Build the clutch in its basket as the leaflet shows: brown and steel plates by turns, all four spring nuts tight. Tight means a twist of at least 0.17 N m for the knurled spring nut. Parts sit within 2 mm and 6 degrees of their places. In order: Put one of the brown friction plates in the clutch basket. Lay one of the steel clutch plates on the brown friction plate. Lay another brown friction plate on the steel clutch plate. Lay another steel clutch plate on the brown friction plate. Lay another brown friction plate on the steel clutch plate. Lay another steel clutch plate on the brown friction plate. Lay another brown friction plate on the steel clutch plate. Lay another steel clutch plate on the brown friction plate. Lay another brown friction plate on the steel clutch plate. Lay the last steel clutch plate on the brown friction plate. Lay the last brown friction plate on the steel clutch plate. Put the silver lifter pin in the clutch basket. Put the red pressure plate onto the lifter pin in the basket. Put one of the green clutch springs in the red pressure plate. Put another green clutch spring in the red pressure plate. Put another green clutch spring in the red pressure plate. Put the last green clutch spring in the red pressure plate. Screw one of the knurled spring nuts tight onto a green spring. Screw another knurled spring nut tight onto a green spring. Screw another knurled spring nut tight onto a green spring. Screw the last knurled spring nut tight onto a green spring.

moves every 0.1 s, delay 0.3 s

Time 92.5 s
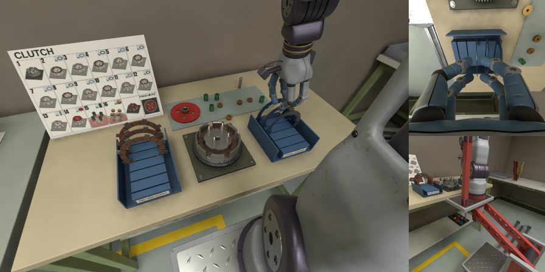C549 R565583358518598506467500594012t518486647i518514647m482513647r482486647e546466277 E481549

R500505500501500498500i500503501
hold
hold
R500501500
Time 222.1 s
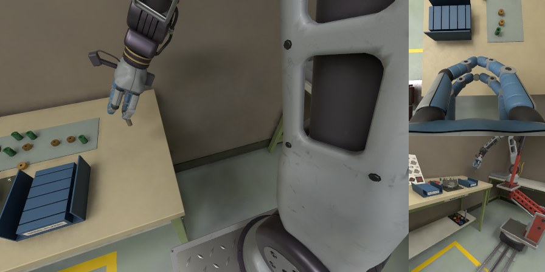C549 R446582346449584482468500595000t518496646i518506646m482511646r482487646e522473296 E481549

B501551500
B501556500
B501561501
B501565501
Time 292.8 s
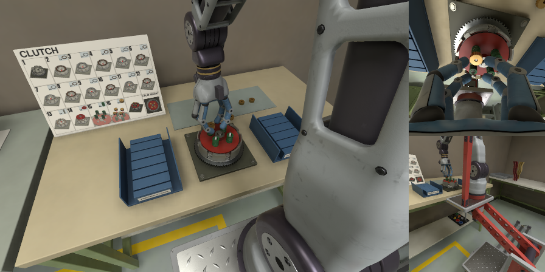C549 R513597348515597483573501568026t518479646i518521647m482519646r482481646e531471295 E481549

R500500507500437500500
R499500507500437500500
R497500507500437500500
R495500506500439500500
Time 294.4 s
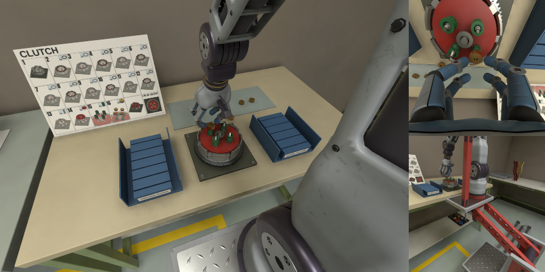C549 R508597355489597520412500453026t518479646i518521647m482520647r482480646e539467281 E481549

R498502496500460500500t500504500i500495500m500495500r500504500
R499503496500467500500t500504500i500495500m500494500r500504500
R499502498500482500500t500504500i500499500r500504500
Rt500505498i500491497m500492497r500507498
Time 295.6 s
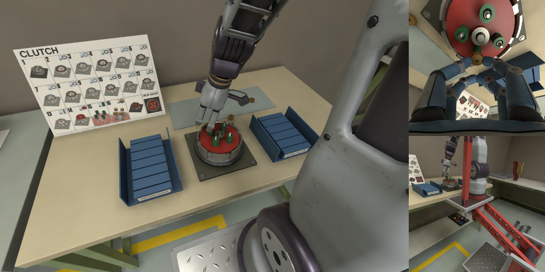C549 R506598352479597507468500405017t518484646i518517646m482504642r482494642e539468285 E481549

R504504503500541500500t500516492i500472485m500481489r500520489
R504504502500540500500t500514493i500475487m500484491r500517491
R505504502500540500500t500512495i500478490m500486493r500514493
R505504501500540500500t501511496i500479491m500488494r500513494
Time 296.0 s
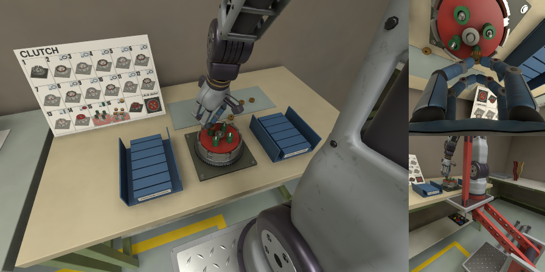C549 R507597354486597517423500437008t518489644i518513645m482504642r482494642e539467282 E481549

R505504500500541500500t501510496i500480491m500489494r500512494
R506504499500541500500t501509496i500482492m500490495r500511495
R506505498500544500500t500508497i500484493m500491496r500509496
R506505497500547500500t500507497i500486494m500493497r500507497
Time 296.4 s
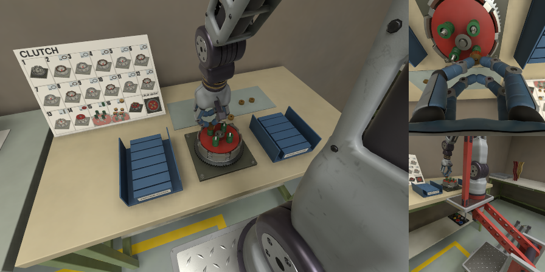C549 R509597355496597522402500480008t518489644i518513645m482504643r482493643e538467282 E481549

R506505496500551500500t500506497i500487494m500494497r500506497
R506505495500556499500t501506498i500488495r500506498
R505505494500561499500m500495498r500505498
R503505492500563499500t501507498i500486495m500493497r500508497
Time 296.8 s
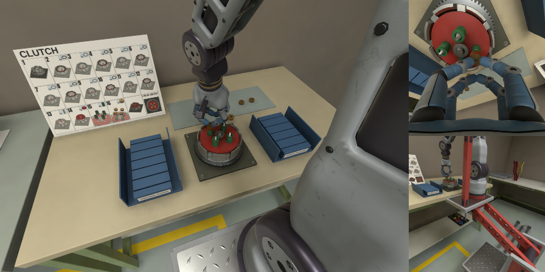C549 R512597355510598520412500547008t518488645i518512645m482505643r482493643e535468285 E481549

R501505491500564500500t501508497i500485494m500492496r500508496
R499505492500564500500t501507497i500486494m500493496
R498505492500564500500t501506498i500487495m500494497r500506497
R496505493500564500500t501505498i500488495m500495498r500505498
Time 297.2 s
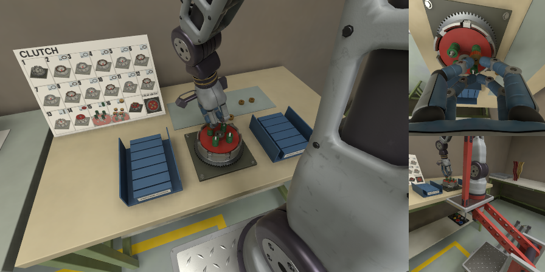C549 R514597352522597505475500597008t518488645i518513645m482505643r482493643e532470290 E481549

R494505494499564500500m500496498
R492505495499563500500
R491505496499563500500i500489496r500504498
R491505498500564500500
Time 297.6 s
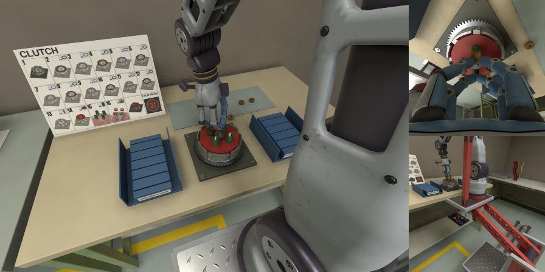C549 R514597349519598489550500586009t518488645i518513645m482505643r482493643e531471294 E481549

R492505501499564500500i500487495m500495497r500506497
R492505503499563500500
R492505504499563500500
R493505505500564500500t501507498i500484494m500492497r500508497
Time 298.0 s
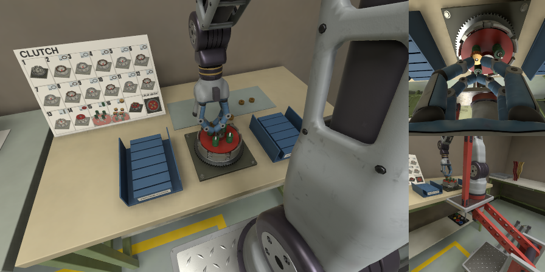C549 R511597347503598478599500516009t518489644i518514645m482505643r482493643e533471296 E481549

R494505506500562501500t500507497m500491496r500509496
R496505506500553501500t500503499i500489496m500498499r500503499
R498505505500537501500t500495501i500499500m500509502r500493502
R500504502500507501500t501490502i500506501m500515503r500487503
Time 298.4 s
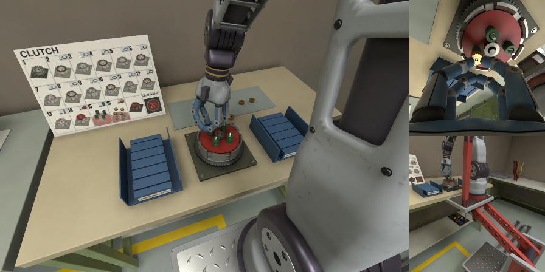C549 R507597348484598485568500426009t518489644i518514645m482505643r482493643e537470292 E481549

R501502499500477501500t501489503i500508502m500514503r500487503
R503501497499454500500t501488503i500509502
R505500495499442500500t500491503i500507502
R506499495500437500500t500499501i500503501m500502501
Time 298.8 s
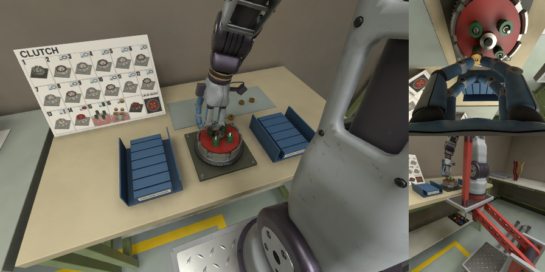C549 R506597349479597492539501408011t518488644i518515645m482514645r482486645e538469291 E481549

R507499496500437500500t500502500i500499500
R506500499500437500500
R507500501500437500500
R506499502500437500500
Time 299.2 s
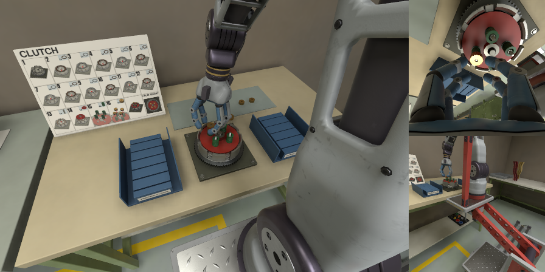C549 R509597347492597479593500463030t519477647i518523647m482521646r482480646e535471296 E481549

R506500503500437500500
R505501505500437500500
R504501505500437500500
R503500506500437500500
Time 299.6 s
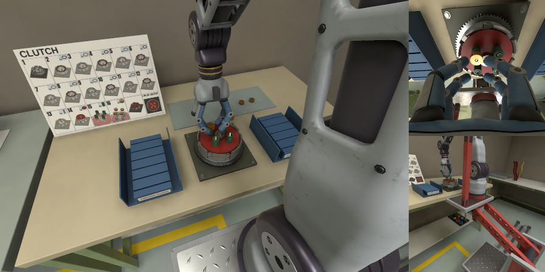C549 R512597347511597480588500548027t519479647i518521647m482521647r482480646e532471296 E481549

R502499507500437500500
R500500508500437500500
R498500507501437500500
R497500506501437500500
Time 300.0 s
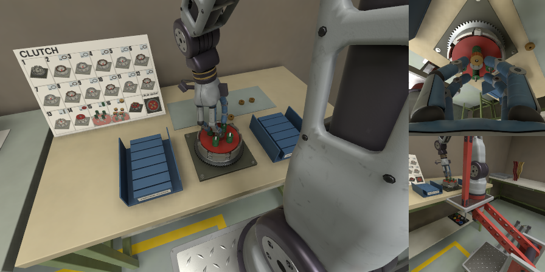C549 R514597350521597493529500596027t519479647i518521647m482521647r482480646e531471293 E481549

R496500505500438500500
R496500504500443500500
R495500503500447500500
R495500502500451500500
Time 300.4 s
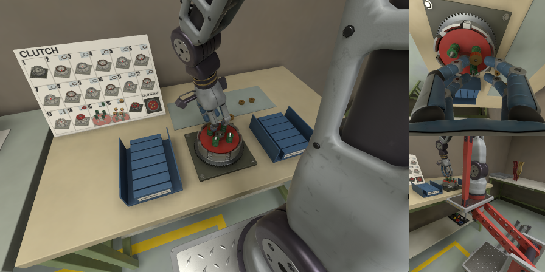C549 R513597354517597515436500577027t519479647i518521647m482521647r482480646e534468286 E481549

R495500502500455500500
R496500500501458500500
R496500499501460500500
R495500498500460500500
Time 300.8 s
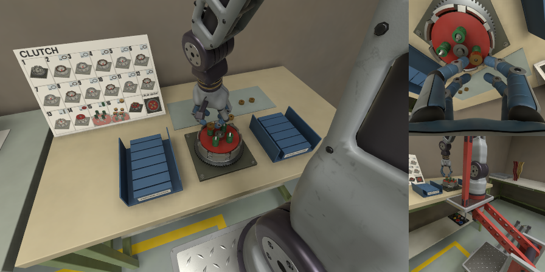C549 R511597355505597522403500522026t519479647i518521647m482521647r482480646e536468283 E481549

R495500498500460500500
R496500498500460500500
R497501498500459500500
R497502497500458500500
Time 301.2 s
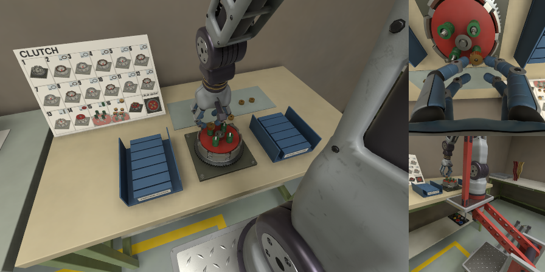C549 R509597355492597522406500467026t519479647i518521647m482521647r482480646e538467281 E481549

R497502497500458500500t500504500i500497500m500497500r500502500
R497502496500459500500t500506500i500495500m500495500r500504500
R498503497500466500500t500506500i500495500m500495500r500504500
R500502498500481500500t500501500i500500499m500495500r500504501
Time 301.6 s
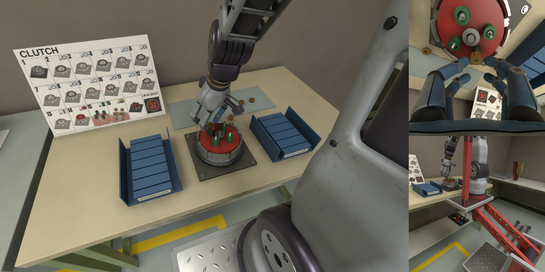C549 R507598353481597513444500417026t519479647i518521647m482521647r482480646e539468284 E481549

R500501499t500506498i500493498m500494498r500505499
Rt500518492i500474489m500477489r500522490
R500500500500500500500t500528485i500461478m500466479r500534479
R500500500500501500500t500526487i500465481m500474484r500527484
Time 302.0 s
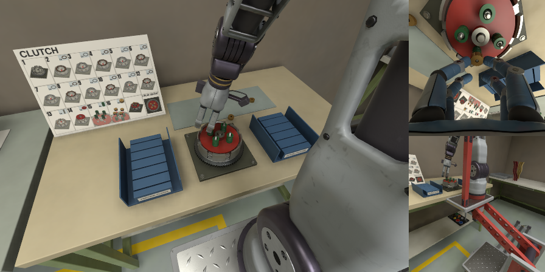C549 R506599352478597505478500402021t519482647i518519647m482516647r482483647e539468287 E481549

R500500501500512500500t500522489i500470484m500483490r500517490
R501499503500526500500t500521490i500471486m500485492r500515492
R502499504500536500500t500520491i500472487m500486493
R502499504500540500500r500514493
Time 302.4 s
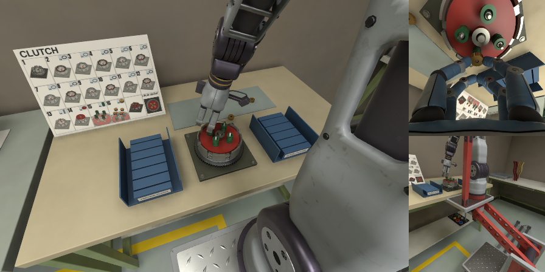C549 R506599352478597505477500403017t519484646i518517646m482504641r482494642e538468287 E481549

R503500504500542500500i500472487m500486493
R503500503500542500500t500519491i500473487m500487493
R504499502500541500500
R504499502500540500500i500474488r500513493
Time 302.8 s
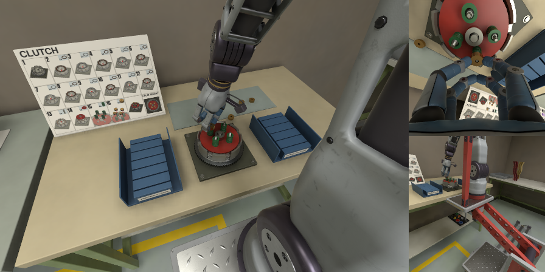C549 R507599354483597515434500425018t519484647i518517646m482505642r482494642e538468284 E481549

R504500501500540500500
R504500500500540500500
R503500500500540500500
R504500500499541500500
